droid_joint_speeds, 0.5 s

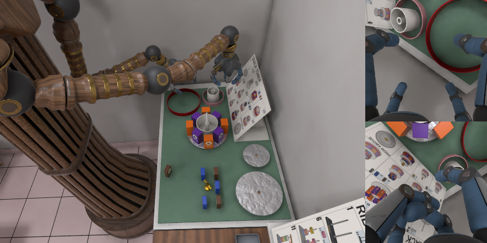R joints -26 63 -40 34 35 -91 -46, 743 252 267, 0 0 -100, -5 100 0, 0, tips 0 21 148, 37 0 179, 0 -25 105, -37 0 179. L joints -5 -19 17 128 2 -80 58, 507 383 176, 48 16 -87, -29 -90 -32, 136, tips 0 78 178, 78 0 179, 0 -78 179, -78 0 179. Torso joints 559. Base. Camera 602 -698 1195, -8 60 -79, 100 0 -9

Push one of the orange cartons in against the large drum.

[0.01, 0.00, -0.01, 0.01, 0.01, -0.01, 0.01, 1.00, 0.000, 0.000, -0.002, 0.000, 0.000, 0.000, 0.000, 0.000, 0.000, 0.000, 0.000, 0.000, 0.00, 0.01, 0.00, 0.01, 0.00, -0.01, 0.00, 0.30, 0.000, 0.000, 0.000, 0.000, 0.000, 0.000, 0.000, 0.000, 0.000, 0.000, 0.000, 0.000, -0.053, 0.000, 0.000, 0.000]
